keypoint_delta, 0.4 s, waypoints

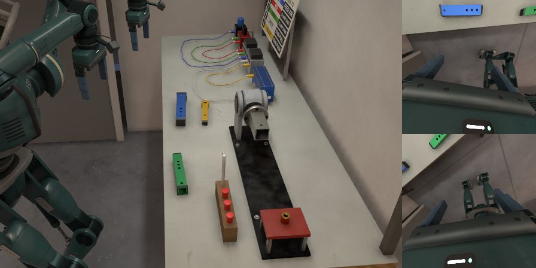R -304 562 1028, 0 100 0, -22 0 -97, 110. L -224 598 1434, 0 100 0, -22 0 -97, 110. Base. Camera 943, 0 58 81, 100 0 0

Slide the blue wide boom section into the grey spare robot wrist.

R501500501500501499500500499 L501501501500499499500499499 B552558561
